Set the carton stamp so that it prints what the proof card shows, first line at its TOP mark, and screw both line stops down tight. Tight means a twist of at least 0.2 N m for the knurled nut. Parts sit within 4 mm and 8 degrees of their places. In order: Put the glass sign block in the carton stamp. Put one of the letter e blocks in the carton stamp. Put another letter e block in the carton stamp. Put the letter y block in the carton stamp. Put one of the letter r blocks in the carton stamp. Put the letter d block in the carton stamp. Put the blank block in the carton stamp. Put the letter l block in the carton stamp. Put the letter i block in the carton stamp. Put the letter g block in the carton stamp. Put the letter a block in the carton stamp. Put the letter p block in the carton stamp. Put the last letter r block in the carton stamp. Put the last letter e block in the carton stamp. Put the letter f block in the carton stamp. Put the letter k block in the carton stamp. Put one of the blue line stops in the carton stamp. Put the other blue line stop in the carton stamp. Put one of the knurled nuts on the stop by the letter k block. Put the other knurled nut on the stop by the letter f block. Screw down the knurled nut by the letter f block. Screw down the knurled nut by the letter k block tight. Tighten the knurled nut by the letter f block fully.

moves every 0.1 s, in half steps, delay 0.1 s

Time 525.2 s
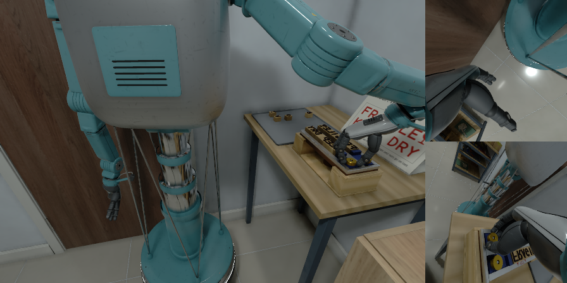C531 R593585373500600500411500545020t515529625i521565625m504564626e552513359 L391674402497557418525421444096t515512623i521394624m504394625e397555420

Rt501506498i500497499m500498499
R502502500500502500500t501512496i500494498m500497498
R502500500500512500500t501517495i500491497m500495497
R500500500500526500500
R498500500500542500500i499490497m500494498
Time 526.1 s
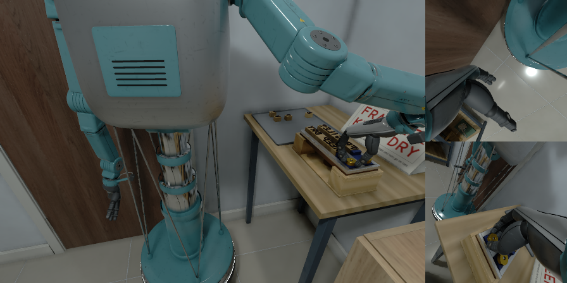C531 R592585373499600500440499580017t514531624i521563625m504563625e546516358 L391674401497557418525421444096t515512623i521394624m504394625e397555420

R500502502498562499500
R500502502498550500500
R500502502498536500500
R500502502498520499500
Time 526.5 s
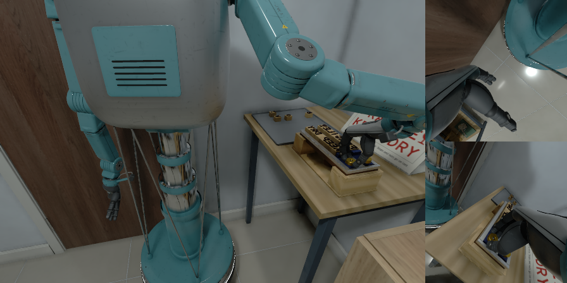C531 R592585373499600501475499597017t515531624i521563625m504562625e536519357 L391674401497557418525421444096t515512623i521394624m504394625e397555420

hold
hold
R500500502500508500500
R500500502498520500500
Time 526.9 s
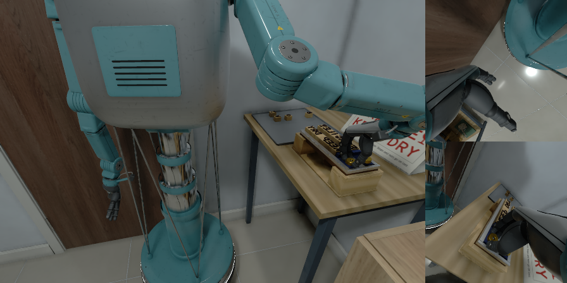C531 R592585373500600500482500598017t515531624i521563625m504562625e534519357 L391674401497557418525421444096t515512623i521394624m504394625e397555420

R500500502498532500500
R500500500500540500500
R500500500500542500500
R500500502500544500500
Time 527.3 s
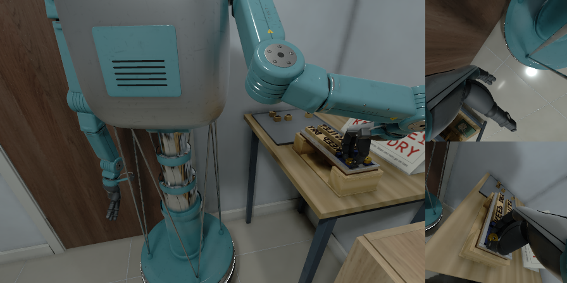C531 R592585373500600501506500600017t515531624i521563625m504562625e528521357 L391674402497557418525421444096t515512623i521394624m504394625e397555420

R500500502500544500500
R500500502500542500500
R500498502500536500500
R500498502500526500500
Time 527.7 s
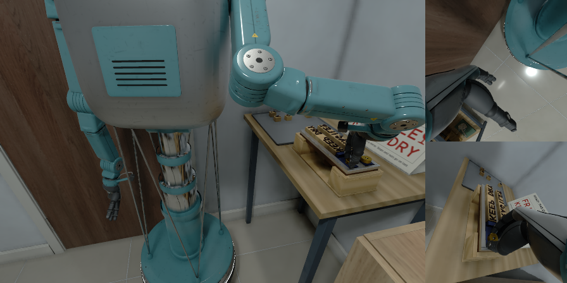C531 R592585373499600500537500593017t515530624i521563625m504562625e520523358 L391674401497557418525421444096t515512623i521394624m504394625e397555420

R500500502500514500500
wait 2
Rt503519494i500491497m501494497
Rt504527490i499485495m501492496
R500500500t504528489m501491496
Ri499485494
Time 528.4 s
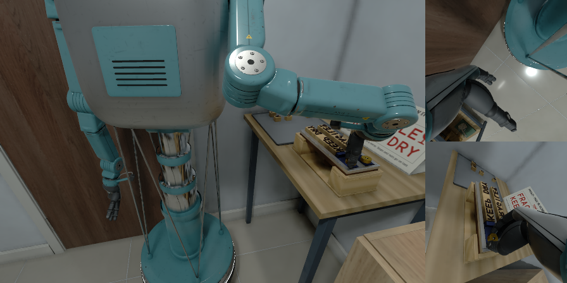C531 R593585373499600500545500589016t515531624i521562625m504562625e516524359 L391674401497557418525421444096t515512623i521394624m504394625e397555420

hold
Ri499484494
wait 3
R500500500500514500500
R502500500500528500500
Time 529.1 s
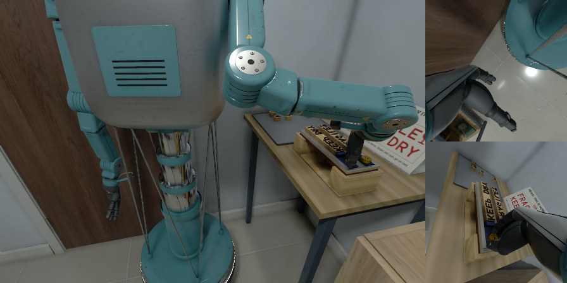C531 R592585373499600500545500589016t515531624i521562625m504562625e516524359 L391674402497557418525421444096t515512623i521394624m504394625e397555420

R504500499500536498500
R504500499500536498500
R504500499500536500500
R505500497500534500500
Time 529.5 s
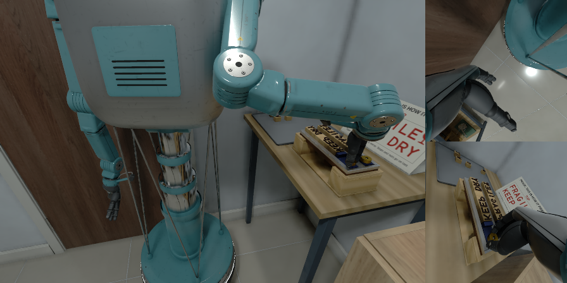C531 R593585373500600500564500577016t515531624i521562625m504562625e511525361 L391674402497557418525421444096t515512623i521394624m504394625e397555420

R505500497500522500500
hold
hold
hold
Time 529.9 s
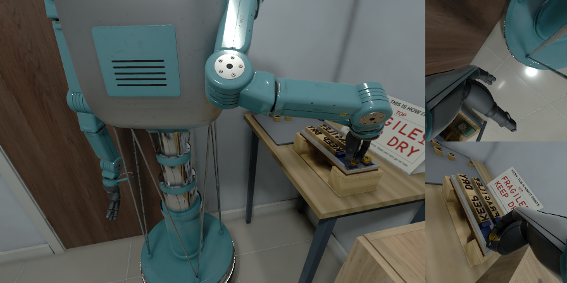C531 R593585373499600501576500565016t516531624i521562625m504561625e507525362 L391674402497557418525421444096t515512623i521394624m504394625e397555420

Re503484487
Re505462472
Re509448465
Re513444464
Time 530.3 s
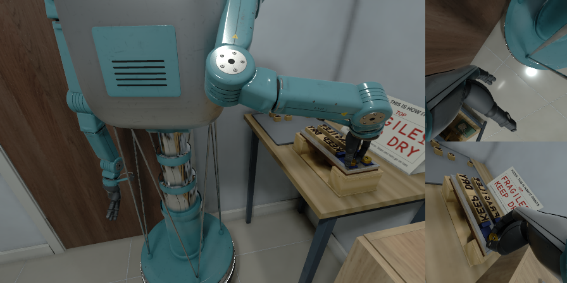C531 R593585373499600501576500565016t516531624i521562625m504561625e508522359 L391674402497557418525421444096t515512623i521394624m504394625e397555420

Re518444466
R503500497498516499500e508450473
R503502495498538499500 Le499500496
R501502496500554500500
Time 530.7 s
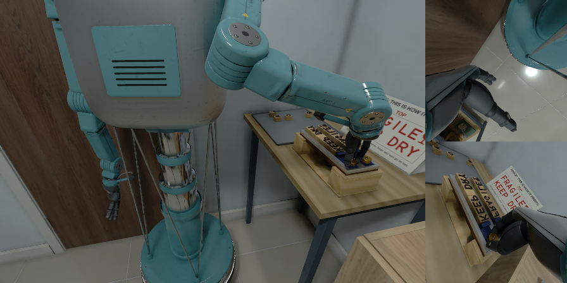C531 R593585373499600500578500562016t516531624i521562625m504561625e510511352 L391674402497557418525421444096t515512623i521394624m504394625e397555420

R501502496500560500500e473500507
R501502496500562500500e472512513
R501502496500562500500e472526520
R501500496498546500500e480524518
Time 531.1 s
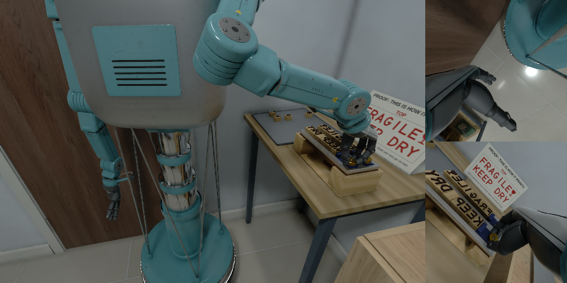C531 R593585373500600501597500526016t513531624i521562625m504562625e504510354 L391674402497557418525421444096t515512623i521394624m504394625e397555421

R500500494498522499500 Le499500496
hold
hold
Rt510528490m500489496
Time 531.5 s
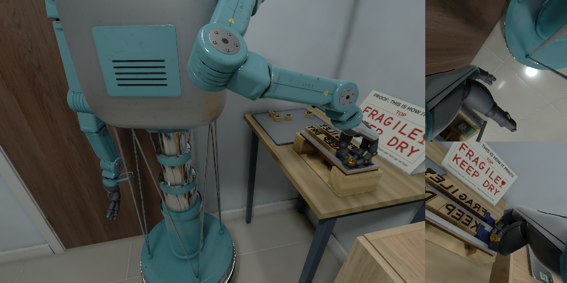C531 R593585374501600501600499506016t511531624i521562625m504563625e501514356 L391674402497557418525421444096t515512623i521394624m504394625e397555420

Re506488492
Re513478484
Re514476484 Le500500500
R500502492499516502500e503496497
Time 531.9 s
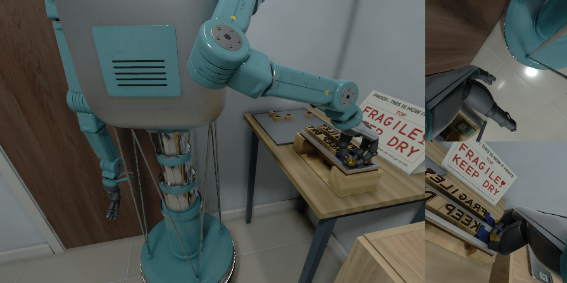C531 R593585374501600501600499506016t512531624i521562625m504563625e503512355 L391674402497557418525421444096t515512623i521394624m504394625e397555419

R500502492499538502500t510528489e493520512
R498502490498548500500e490530519
R497502488498548500500e495524514 Le500500498
R497502488498534500500t511528488
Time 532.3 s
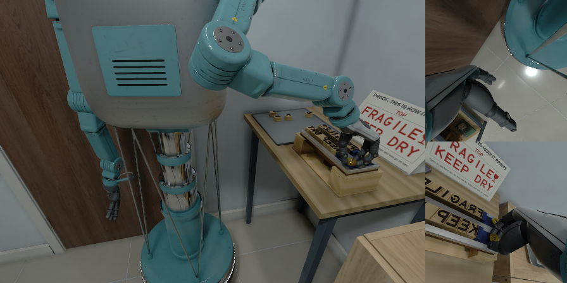C531 R593585374500600501599500486016t512531624i521562625m504563625e502514356 L391674402497557418525421444096t515512623i521394624m504394625e398555421

hold
R497502486
Rt499523490i499487495m501488494
Rt493515494i500487495m501490496
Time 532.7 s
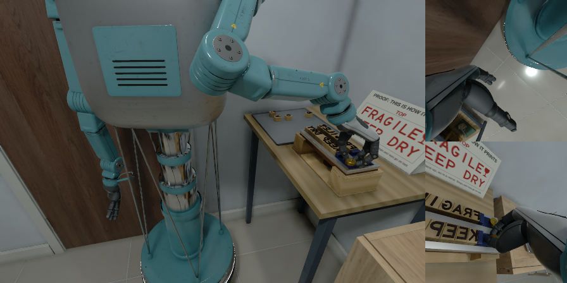C531 R593585374501600501596499473001t525544620i521558624m504562625e502517357 L391674402497557418525421444096t515512623i521394624m504394625e397555420

R494500491e504490493
R497498497
R500492498i499488495m500490496e512486489
R498486499t493511495i499487495m500489496e509478485 Le501500504
